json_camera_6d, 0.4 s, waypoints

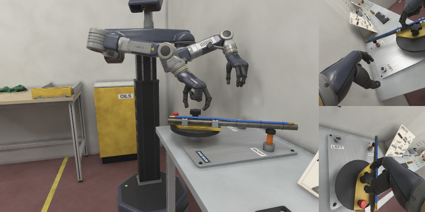R 143 -2 825, 2 97 24, 88 10 -47, 59, tips 15 10 124, 24 84 126, 7 84 126, -10 40 66, -21 39 59. L 348 -109 979, 1 97 24, -28 -23 93, 69, tips 15 -5 125, 24 -89 125, 6 -89 125, -10 -40 66, -21 -39 59. Base. Camera 345, -1 -97 -24
{"right": {"position": [0.143, -0.002, 0.825], "rotation": [0.479, -0.222, 0.850, 0.878, 0.102, -0.468], "gripper": 0.059, "thumb": [0.015, 0.010, 0.124], "index": [0.024, 0.084, 0.126], "middle": [0.007, 0.084, 0.126], "ring": [-0.010, 0.040, 0.066], "little": [-0.021, 0.039, 0.059]}, "left": {"position": [0.348, -0.109, 0.979], "rotation": [-0.960, 0.078, -0.270, -0.281, -0.229, 0.932], "gripper": 0.069, "thumb": [0.015, -0.005, 0.125], "index": [0.024, -0.089, 0.125], "middle": [0.006, -0.089, 0.125], "ring": [-0.010, -0.040, 0.066], "little": [-0.021, -0.039, 0.059]}, "base": [0.000, 0.000, 0.000]}

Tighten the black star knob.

{"right": {"position": [0.143, 0.000, 0.825], "rotation": [0.311, -0.238, 0.920, 0.950, 0.060, -0.306], "gripper": 0.059, "thumb": [0.015, 0.010, 0.124], "index": [0.024, 0.083, 0.126], "middle": [0.006, 0.084, 0.126], "ring": [-0.010, 0.040, 0.065], "little": [-0.021, 0.040, 0.059]}, "left": {"position": [0.348, -0.109, 0.979], "rotation": [-0.960, 0.079, -0.270, -0.281, -0.229, 0.932], "gripper": 0.069, "thumb": [0.015, -0.005, 0.125], "index": [0.024, -0.089, 0.125], "middle": [0.006, -0.089, 0.125], "ring": [-0.010, -0.040, 0.066], "little": [-0.021, -0.039, 0.059]}, "base": [0.000, 0.000, 0.000]}
